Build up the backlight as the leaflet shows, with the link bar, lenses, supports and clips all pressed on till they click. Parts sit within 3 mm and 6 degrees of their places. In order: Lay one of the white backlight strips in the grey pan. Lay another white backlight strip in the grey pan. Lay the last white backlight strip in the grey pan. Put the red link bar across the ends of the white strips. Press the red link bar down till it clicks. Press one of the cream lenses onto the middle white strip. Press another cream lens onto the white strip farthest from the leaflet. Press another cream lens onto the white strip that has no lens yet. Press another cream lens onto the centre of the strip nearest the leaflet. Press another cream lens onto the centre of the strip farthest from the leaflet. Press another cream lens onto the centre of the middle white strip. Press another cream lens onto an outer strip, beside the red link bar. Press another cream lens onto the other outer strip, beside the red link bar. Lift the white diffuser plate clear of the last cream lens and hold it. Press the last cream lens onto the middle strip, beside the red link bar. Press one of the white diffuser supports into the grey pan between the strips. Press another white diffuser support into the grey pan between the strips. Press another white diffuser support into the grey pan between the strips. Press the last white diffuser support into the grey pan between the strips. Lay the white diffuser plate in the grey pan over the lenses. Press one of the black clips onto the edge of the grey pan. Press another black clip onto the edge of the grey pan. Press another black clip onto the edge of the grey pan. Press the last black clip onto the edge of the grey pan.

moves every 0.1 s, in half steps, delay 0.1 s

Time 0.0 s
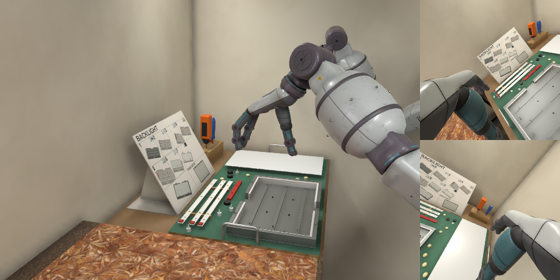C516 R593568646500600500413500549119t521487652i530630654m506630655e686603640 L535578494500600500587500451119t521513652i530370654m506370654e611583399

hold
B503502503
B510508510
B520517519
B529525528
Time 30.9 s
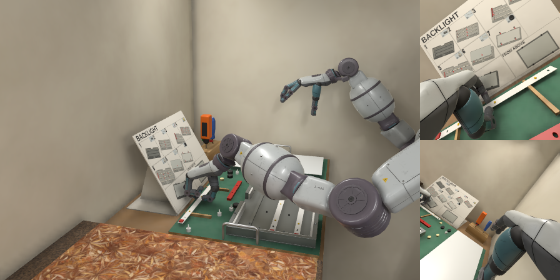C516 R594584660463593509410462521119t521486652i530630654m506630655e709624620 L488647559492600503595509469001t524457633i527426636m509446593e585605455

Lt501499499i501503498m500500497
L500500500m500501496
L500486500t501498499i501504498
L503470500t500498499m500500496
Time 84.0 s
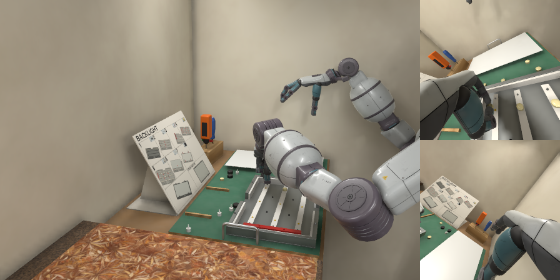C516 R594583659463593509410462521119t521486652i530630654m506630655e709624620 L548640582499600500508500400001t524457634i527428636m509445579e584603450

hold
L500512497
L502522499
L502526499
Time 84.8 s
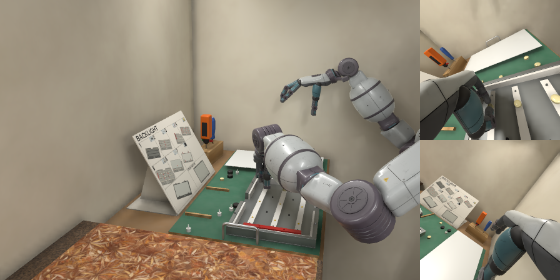C516 R594584660463593509410462521119t521486652i530630654m506630655e709624620 L548645582500600500508500400001t524457634i527428636m509445579e585605450

L500514500
L500514500
hold
L500508500
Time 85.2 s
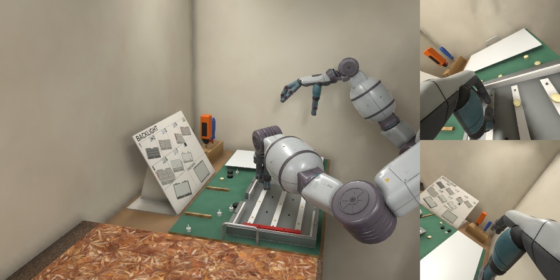C516 R594584659463593509410462521119t521486652i530630654m506630655e709624620 L548646582500600500508500400001t524458633i527428635m509445579e585605451

L500502500
hold
L500502500
hold
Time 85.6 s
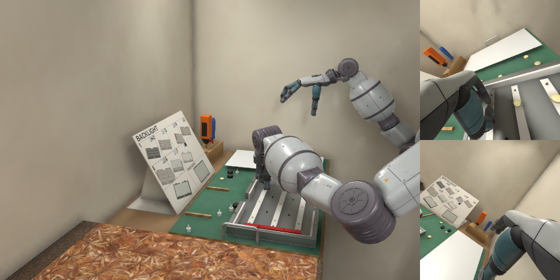C516 R594584660463593509410462521119t521486652i530630654m506630655e709624620 L548646582500600500508500400001t524458633i527428635m509445579e585605451

hold
Lt501495498i501504498
L500502500t500498499i500501499
Lt500501500i500499500
hold
Lt500502500i500499500
Lt500502500i500498500
Lt500504500i499496500
Lt500503500i499495500m500500502
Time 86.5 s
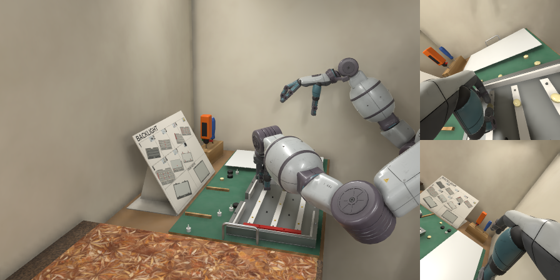C516 R594584660463593509410462521119t521486652i530630654m506630655e709624620 L548646582500600500508500400004t524460633i527426635m509445579e585605451

Lm500501507
Lm500500507
L500496500m500500508
L498476501t500499500m500500507
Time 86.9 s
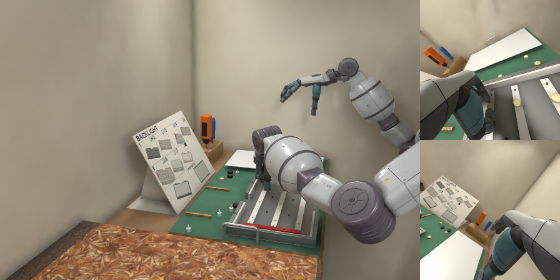C516 R594584660463593509410462521119t521486652i530630654m506630655e709624620 L548646582500600500508500400008t524462633i526422635m509445585e585605451

L490456507t500499500m500501506
L464448525
L438458544m500500502
L420474556
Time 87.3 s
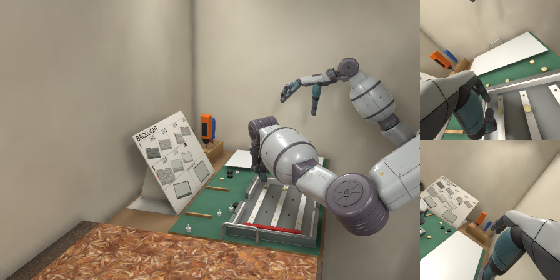C516 R594583659463593509410462521119t521486652i530630654m506630655e709624620 L543637585500600500508500400007t524462633i526422635m509446592e582601453

L412490559
L409500559
L409502559
L411508558
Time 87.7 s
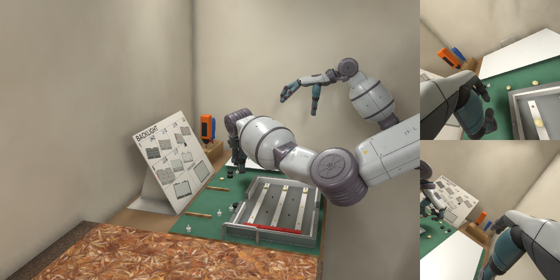C516 R594584660463593509410462521119t521486652i530630654m506630655e709624620 L524635598501600499507499400007t524462633i526422635m509446593e577592472

L417516556
L438532544e502446587
L459540529e503456559
L478530511e500478527
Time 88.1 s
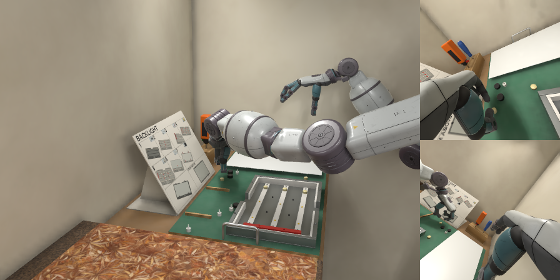C516 R594584660463593509410462521119t521486652i530630654m506630655e709624620 L509640608502600499507499400007t524462633i526422635m509446593e577579494

L491510501
L499502498
hold
hold
